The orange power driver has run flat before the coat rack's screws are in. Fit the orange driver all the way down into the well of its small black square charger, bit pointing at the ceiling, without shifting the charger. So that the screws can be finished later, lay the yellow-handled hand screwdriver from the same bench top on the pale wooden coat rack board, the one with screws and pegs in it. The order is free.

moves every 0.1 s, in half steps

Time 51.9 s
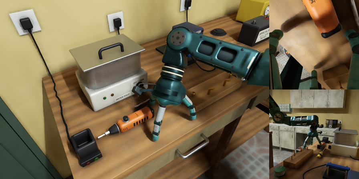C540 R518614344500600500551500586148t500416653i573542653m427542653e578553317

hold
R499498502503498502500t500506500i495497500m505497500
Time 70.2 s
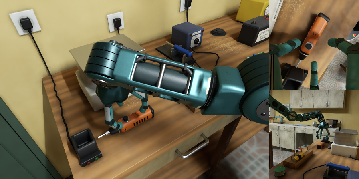C540 R487600338521597512551500414072t500456652i538522652m462522652e548551301

R500500500
hold
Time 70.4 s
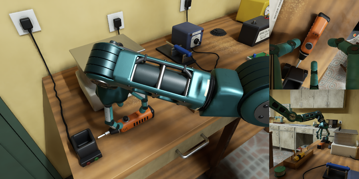C540 R487600338521597512551500414072t500456652i538522652m462522652e548551301

hold
hold
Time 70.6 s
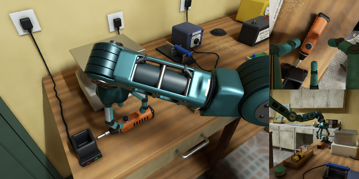C540 R487600338521597512551500414072t500456652i538522652m462522652e548551301

R500508500
R500516500
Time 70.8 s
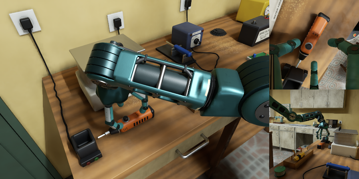C540 R487600338521597512551500414072t500456652i538522652m462522652e548551301

R500526500
R500534500
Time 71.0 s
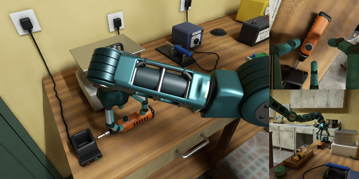C540 R487603338521597512551500414072t500456652i538522652m462522652e548551301

R498538499
R498538499
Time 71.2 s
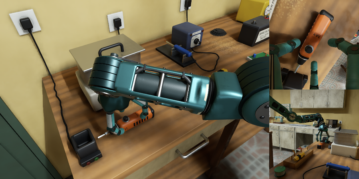C540 R487607338521597512551500414072t500456652i538522652m462522652e548551301

R498532499
R500526500
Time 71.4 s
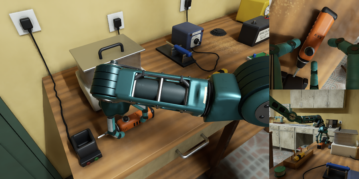C540 R487611338521597512551500414072t500456652i538522652m462522652e548551301

R500518500
R500512500
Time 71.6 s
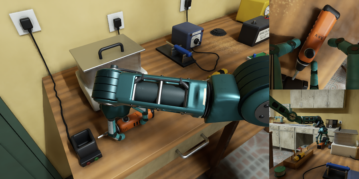C540 R487613338521597512551500414072t500456652i538522652m462522652e548551301

hold
hold
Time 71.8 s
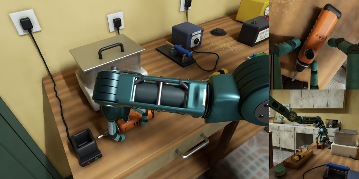C540 R486614338521597512551500414072t500456652i538522652m462522652e547551301

Rt500502500i498499500m502499500
Rt500508500i493496500m507496500
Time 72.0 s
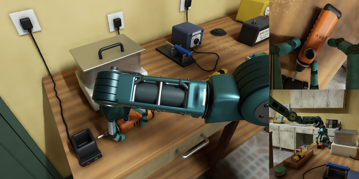C540 R486614338521597512551500414070t500457652i538522652m463521652e548551301

Rt500512500i490494500m510494500
Rt500512500i490494500m510494500
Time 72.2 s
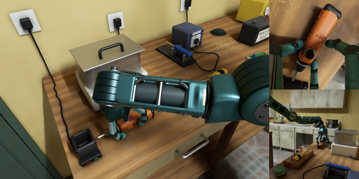C540 R486614338521597512551500414054t500465652i531518653m469518652e548551301

Rt500512500i490494500m510494500
Rt500497500m510494500
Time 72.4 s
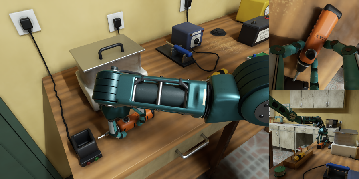C540 R486613338521597512551500414049t500467654i528516653m471517653e548551301

Ri501501499m511493499
Ri502501499m513493499
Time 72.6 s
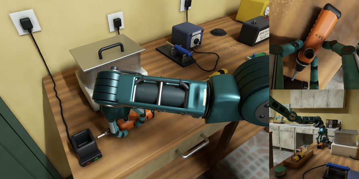C540 R487614338521597512551500414047t500462653i527516652m478513653e548551301

Rt500508498i494497498m503498498
Rt500516496i485491495m507496495
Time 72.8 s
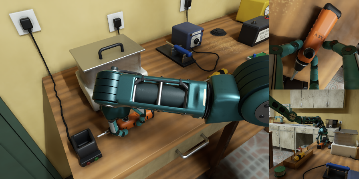C540 R486614338521597512551500414043t500463653i525514652m479512653e548551301

Rt500522493i478488491m514491491
R500500500t500522493m517489491
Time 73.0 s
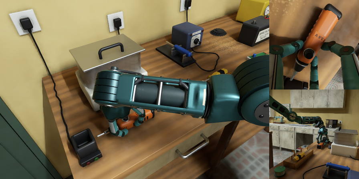C540 R487614338521597512551500414039t500464653i522512651m480512651e548551301

Rt500521493m515490492
Ri485490493m514490493
Rt500520493i486490493m513490493
Ri486490493m513490493
Ri486489493m512489493
Rt500521493i486489493m512489493
R500494500i487489493m512489493
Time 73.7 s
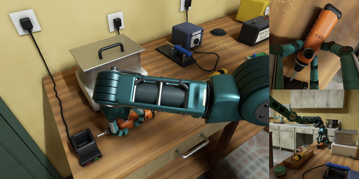C540 R487614338521597512551500414038t500464653i521512651m481511651e548551301

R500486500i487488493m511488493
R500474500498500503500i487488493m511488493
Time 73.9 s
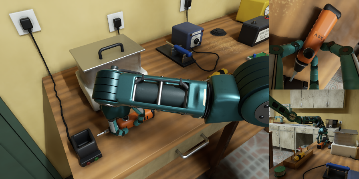C540 R487613338521597512551500414038t500464653i521512651m481511651e548551301

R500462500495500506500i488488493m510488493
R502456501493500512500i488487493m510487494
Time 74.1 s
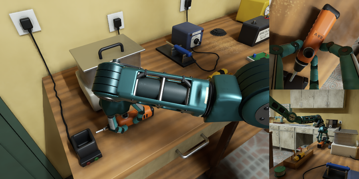C540 R486609338518598510551500414036t500463653i518510650m483510650e549553301

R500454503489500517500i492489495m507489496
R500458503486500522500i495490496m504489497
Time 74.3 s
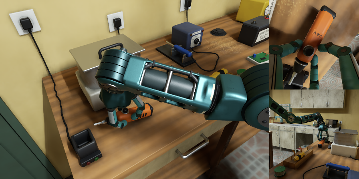C540 R486604338512599507551500414033t500461653i516509649m484509649e552556302

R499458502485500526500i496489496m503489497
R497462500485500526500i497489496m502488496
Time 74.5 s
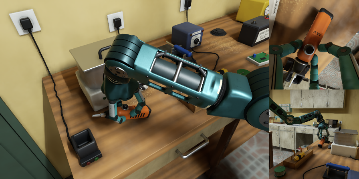C540 R486601338505600502551499414033t500461653i516509649m484509650e555559304

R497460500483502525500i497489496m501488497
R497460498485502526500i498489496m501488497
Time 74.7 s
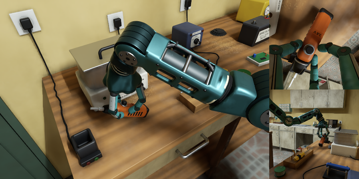C540 R485597338495600496551499414033t500461653i516509649m484509650e557561306

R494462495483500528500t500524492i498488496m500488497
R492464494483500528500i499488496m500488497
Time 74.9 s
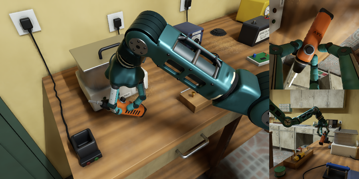C540 R484592337482598488550499414033t500462653i516509649m484509650e560562307

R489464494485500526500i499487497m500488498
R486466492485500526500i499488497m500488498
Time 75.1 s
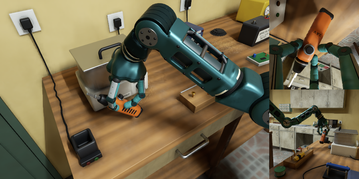C540 R483588336472594483550499414034t500462653i516509649m484509649e562564308

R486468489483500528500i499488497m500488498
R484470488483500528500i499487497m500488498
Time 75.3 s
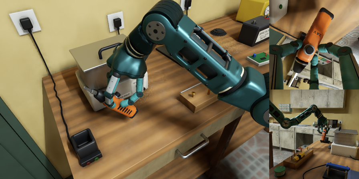C540 R481585335462590477550499414034t500462653i516509649m484509650e564565309

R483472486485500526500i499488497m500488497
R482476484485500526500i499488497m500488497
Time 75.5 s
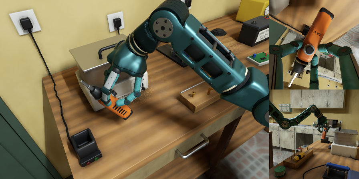C540 R479582333456585473551499414034t500462653i516509649m484509650e565566310

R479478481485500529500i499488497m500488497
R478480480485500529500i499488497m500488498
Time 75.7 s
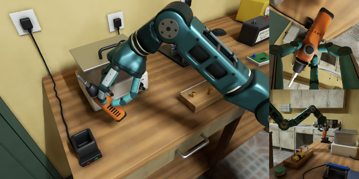C540 R476579331445577467551499414034t500462653i516509649m484509650e567568310

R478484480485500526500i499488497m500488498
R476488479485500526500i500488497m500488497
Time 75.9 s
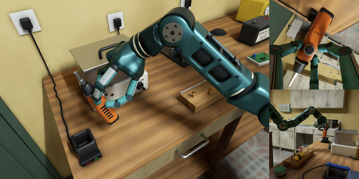C540 R473577328438569463551499414034t500462653i516509649m484509650e569569309

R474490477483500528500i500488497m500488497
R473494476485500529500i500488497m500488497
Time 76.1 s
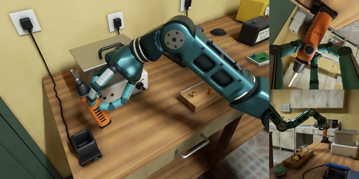C540 R469576326431560459551499414034t500462653i516509649m484509649e571571308

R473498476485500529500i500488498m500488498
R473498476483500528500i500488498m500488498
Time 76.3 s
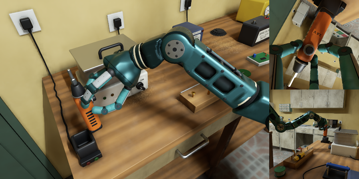C540 R466575323425549455551500414034t500462653i516509649m484509650e573572307

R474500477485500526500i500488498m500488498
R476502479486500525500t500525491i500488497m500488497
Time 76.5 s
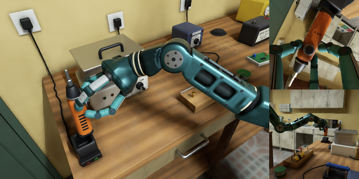C540 R463575321421539453551500414034t500462653i516509649m484509650e574573306

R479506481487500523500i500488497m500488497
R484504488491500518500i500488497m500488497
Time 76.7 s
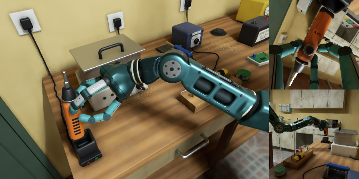C540 R460576318418530451552500414034t500462653i516509649m484509650e575574305

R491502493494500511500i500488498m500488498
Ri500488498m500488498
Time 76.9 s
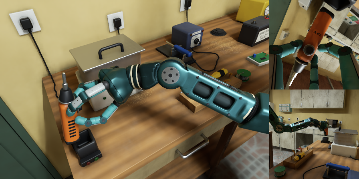C540 R459576318417525450552500414034t500462653i516509649m484509650e575574304

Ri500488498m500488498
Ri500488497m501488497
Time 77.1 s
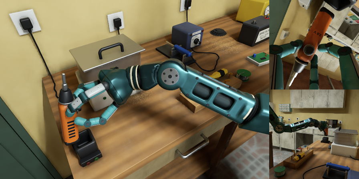C540 R459576317417525450552500414034t500462653i516509649m484509650e575574304

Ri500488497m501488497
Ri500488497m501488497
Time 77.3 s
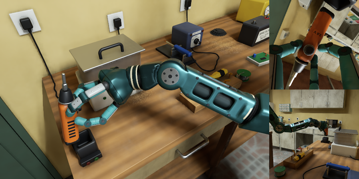C540 R459576317417525450552500414034t500462653i516509649m484509650e575574304

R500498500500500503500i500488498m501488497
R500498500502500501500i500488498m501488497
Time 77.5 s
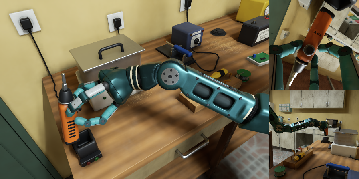C540 R459576317417525450552500414034t500462653i516509649m484509650e575574304

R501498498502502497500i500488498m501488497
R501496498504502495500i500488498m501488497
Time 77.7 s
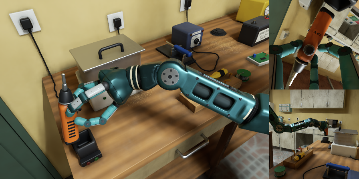C540 R459576317417526451551500414034t500462653i516509649m484509650e575574304

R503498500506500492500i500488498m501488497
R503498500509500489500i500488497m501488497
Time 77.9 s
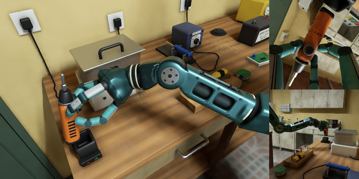C540 R459576317418529451551501414034t500462653i516509649m484509650e574574304

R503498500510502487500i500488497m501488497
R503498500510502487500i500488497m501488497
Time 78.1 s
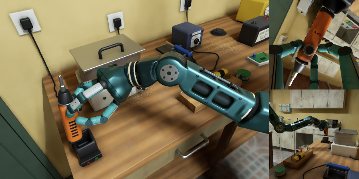C540 R459576318419535453550501414034t500462653i516509649m484509650e574574304

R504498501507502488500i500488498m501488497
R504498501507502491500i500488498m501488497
